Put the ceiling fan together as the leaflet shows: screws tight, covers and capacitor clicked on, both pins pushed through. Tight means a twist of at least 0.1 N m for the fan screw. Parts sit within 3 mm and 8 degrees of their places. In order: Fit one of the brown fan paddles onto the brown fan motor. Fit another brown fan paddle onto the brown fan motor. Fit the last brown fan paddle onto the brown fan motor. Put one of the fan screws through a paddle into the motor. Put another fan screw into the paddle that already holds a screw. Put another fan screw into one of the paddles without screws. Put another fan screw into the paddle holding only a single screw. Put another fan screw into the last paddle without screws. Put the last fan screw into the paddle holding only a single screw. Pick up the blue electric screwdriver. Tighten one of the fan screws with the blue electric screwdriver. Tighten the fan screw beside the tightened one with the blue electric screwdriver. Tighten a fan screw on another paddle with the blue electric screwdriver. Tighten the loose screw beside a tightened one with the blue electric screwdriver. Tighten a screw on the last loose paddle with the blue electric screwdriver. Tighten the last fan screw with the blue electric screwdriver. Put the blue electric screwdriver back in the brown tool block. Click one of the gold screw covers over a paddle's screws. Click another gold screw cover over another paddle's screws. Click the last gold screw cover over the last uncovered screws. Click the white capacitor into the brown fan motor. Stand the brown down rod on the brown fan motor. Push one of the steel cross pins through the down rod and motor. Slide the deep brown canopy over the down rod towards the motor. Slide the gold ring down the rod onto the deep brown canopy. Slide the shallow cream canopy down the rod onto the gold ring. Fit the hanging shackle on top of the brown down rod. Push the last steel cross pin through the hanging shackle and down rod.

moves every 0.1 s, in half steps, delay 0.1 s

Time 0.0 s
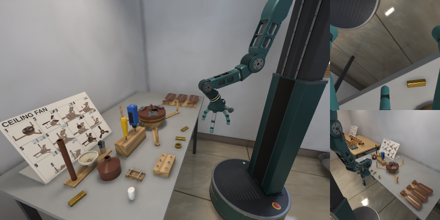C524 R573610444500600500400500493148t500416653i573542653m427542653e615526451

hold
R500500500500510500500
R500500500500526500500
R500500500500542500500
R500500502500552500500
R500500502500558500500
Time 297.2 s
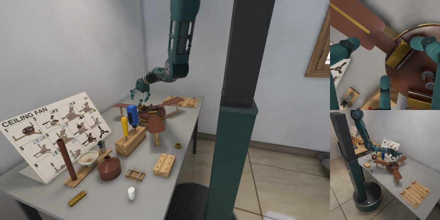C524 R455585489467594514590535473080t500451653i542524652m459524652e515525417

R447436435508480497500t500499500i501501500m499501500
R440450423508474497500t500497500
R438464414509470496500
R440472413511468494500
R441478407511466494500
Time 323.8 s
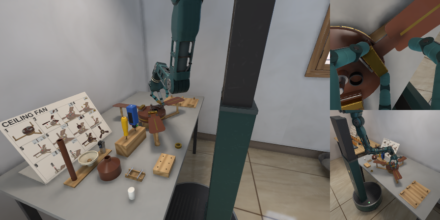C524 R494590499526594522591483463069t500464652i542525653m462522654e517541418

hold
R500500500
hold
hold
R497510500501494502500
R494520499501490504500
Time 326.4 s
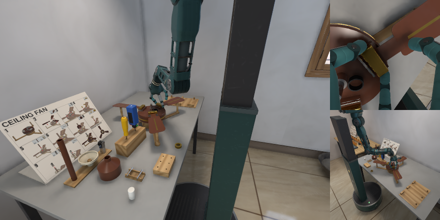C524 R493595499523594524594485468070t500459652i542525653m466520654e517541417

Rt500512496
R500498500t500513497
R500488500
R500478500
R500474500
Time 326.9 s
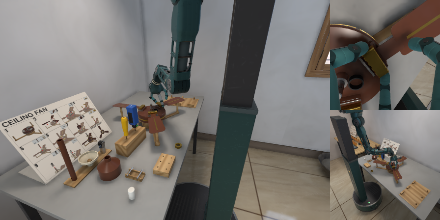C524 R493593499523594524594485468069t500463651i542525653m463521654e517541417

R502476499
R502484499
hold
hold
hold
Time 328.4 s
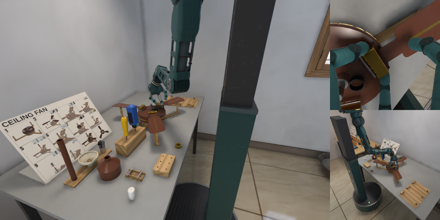C524 R493596499523595523595484472069t500463651i542525653m463521654e517541418

R502516499
R500518497t500498502
Rt500496503
Rt500496504
hold
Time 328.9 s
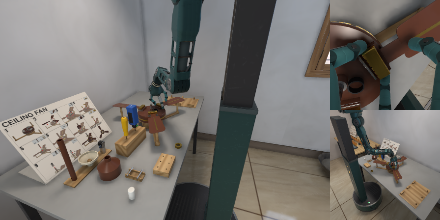C524 R493598498523595523595484472072t500457654i542525653m464521654e517541418

R498502504t500504500
R498500504t500508497
R498494504t500507496
R496488505t500507496
R498484504t500508495
R498482504t500511495
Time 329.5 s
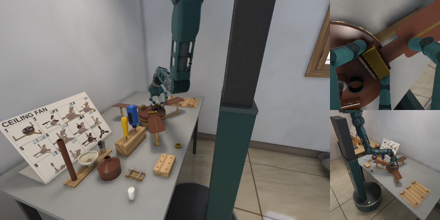C524 R493597498523595523595484472071t500460652i542525653m464521654e517541417

Rt500510497
Rt500511499
Rt500510501
Rt500507503
R500498500t500508503
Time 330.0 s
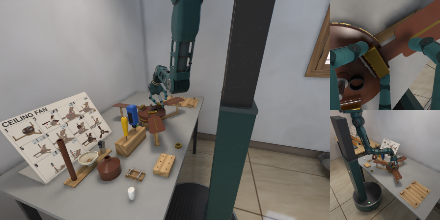C524 R493595499523595523595484472070t500462652i542525653m463521654e517541418

R500488500t500507501
R499478498t500507498
R500472500t500507495
R500472500t500501495
R501482502t500499495
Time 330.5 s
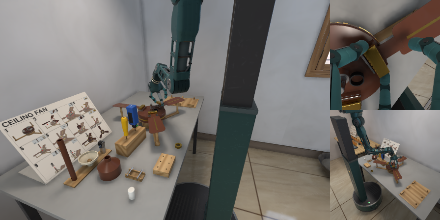C524 R493591499523595523595484472070t500461653i542525653m463521654e517541418

hold
R500498500
hold
Rt500507502
Rt500511503m509495498
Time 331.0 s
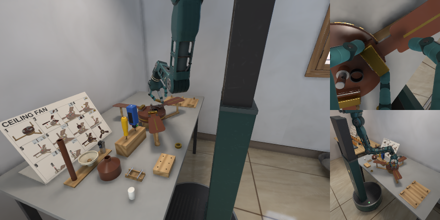C524 R493589499523595523595484472070t500456650i542525653m468519654e517541418

hold
Rm510494498
Rt500509499
Rt500508499
hold
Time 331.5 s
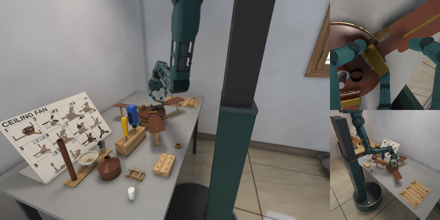C524 R493589499523595523595484472070t500458654i542525653m467519654e517541418

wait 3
R502510496502502499500
R504518492503504500500
R503522490
R501520494503502500500
R499518498
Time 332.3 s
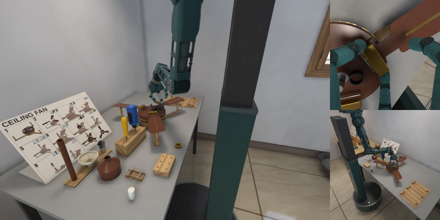C524 R493593497523594524594485469070t500458654i542525653m467519654e517542416

R498516501
R500514503
R500512500
R500506500
hold
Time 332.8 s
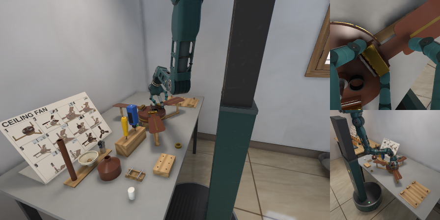C524 R493596498523594525594485469070t500458654i542525653m467519654e517542415

hold
Rt500504500m506497499
Rt500499500m501500500
Ri501501500m499500500
Rt500498500i502501500m499501500
Rt500498500i503502500m498501500
Rt500497500i503502500m498501500
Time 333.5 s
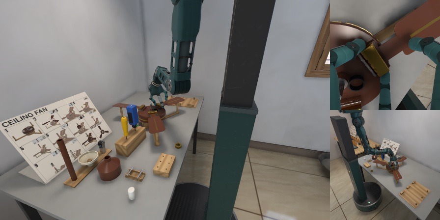C524 R493596498523594525594485469073t500456655i544525653m465520654e517542415

Rt500492499i507504500m490506499
Rt500495498i505503500m491505498
R500500500t500498498i502501500m495503498
Ri498499500
Ri497498500
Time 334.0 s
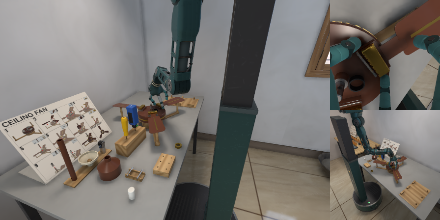C524 R493597498523594525594485469086t500451653i547527653m457525652e517542415

Rt500501500i496498500m501500500
Ri496498500
Ri496497500
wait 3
R501496502499504498500
R500492503499506498500
R501490504499508498500
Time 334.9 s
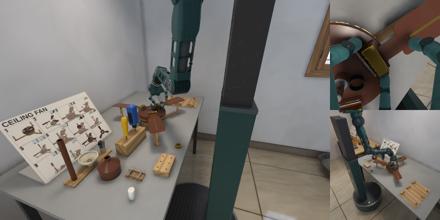C524 R493596498524594524593484467081t500451653i543525653m457525652e517542416

R502492503499508498500
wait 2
R500500500
hold
Rt500512500m509495500
Rt500514500m512493500
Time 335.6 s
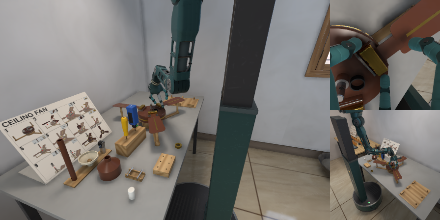C524 R493595498526594523592483464081t500452653i543525653m458524652e517541417

Rm512493500
Rt500507500m511493500
Rt500511498m512493499
Rt500515497
Rt500518495
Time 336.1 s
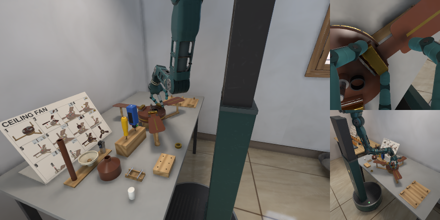C524 R493595498526594523592483464070t500461654i543525653m464521654e517541417

Rt500520493
R502500499499500498500t500521492
hold
hold
R503502498
